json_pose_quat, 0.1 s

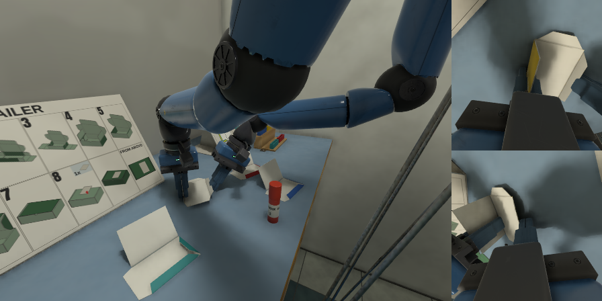R 472 -38 17, 35 42 -83, -53 -64 -55, 0. L 522 36 15, -1 -1 -100, -64 -77 1, 4. Base. Camera 131 363 321, 55 -75 -35, -81 -59 -2
{"right": {"position": [0.472, -0.038, 0.017], "rotation": [0.270, -0.901, 0.325, -0.098], "gripper": 0.000}, "left": {"position": [0.522, 0.036, 0.015], "rotation": [0.006, 0.940, -0.340, -0.001], "gripper": 0.004}, "base": [0.000, 0.000, 0.000]}

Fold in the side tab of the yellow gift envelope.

{"right": {"position": [0.476, -0.032, 0.020], "rotation": [0.271, -0.901, 0.326, -0.098], "gripper": 0.005}, "left": {"position": [0.521, 0.036, 0.011], "rotation": [0.002, 0.940, -0.341, 0.002], "gripper": 0.000}}
